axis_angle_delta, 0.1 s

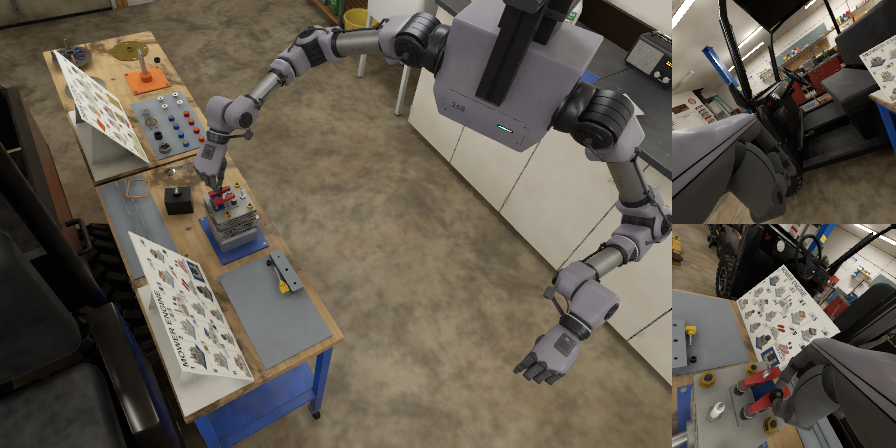R 419 -584 219, -1 0 -100, 97 25 -1, 2, tips 15 35 123, 22 59 125, 5 44 65, -12 42 57, -27 39 53. L 436 359 280, 32 -14 -94, -94 9 -34, 0, tips 21 -44 80, 20 -47 125, 5 -44 74, -11 -40 66, -27 -37 60. Base. Camera 1036 167 1256, -55 -30 -78, -57 81 9

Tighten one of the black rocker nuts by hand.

right position: -0.1 0.0 -0.1; rotation: -0.03 -0.01 -1.00 13.1; gripper: 0.0; thumb: 0.2 1.0 -0.3; index: -0.1 -1.1 -0.4; middle: 0.0 0.0 -0.1; ring: 0.0 0.1 -0.1; little: 0.0 0.1 -0.1
left position: 0.0 0.0 0.0; thumb: 0.0 -0.1 0.0; index: 0.0 0.0 0.0; middle: 0.0 0.0 0.0; ring: 0.0 0.0 0.0; little: 0.0 0.0 0.0
base: 0.0 0.0 0.0
